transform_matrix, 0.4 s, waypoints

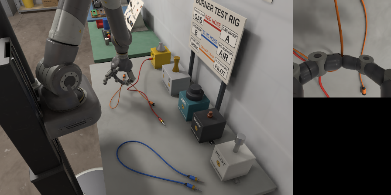R 365 245 121, -6 6 -100, -67 74 8, 0, tips 0 -11 158, 30 96 176, 0 8 159, -30 100 174. Base. Camera 60 -673 804, 34 69 -64, 89 -46 -2
matrix: -0.739 -0.672 -0.056 0.365 -0.674 0.736 0.062 0.245 -0.001 0.084 -0.996 0.121; gripper: 0.000; thumb: 0.000 -0.011 0.158; index: 0.030 0.096 0.176; middle: 0.000 0.008 0.159; ring: -0.030 0.100 0.174
base: 0.000 0.000 0.000

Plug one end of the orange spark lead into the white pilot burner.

matrix: -0.739 -0.671 -0.062 0.342 -0.673 0.737 0.061 0.252 0.005 0.087 -0.996 0.206; thumb: 0.000 0.007 0.145; index: 0.030 0.095 0.176; middle: 0.000 -0.019 0.140; ring: -0.030 0.096 0.176
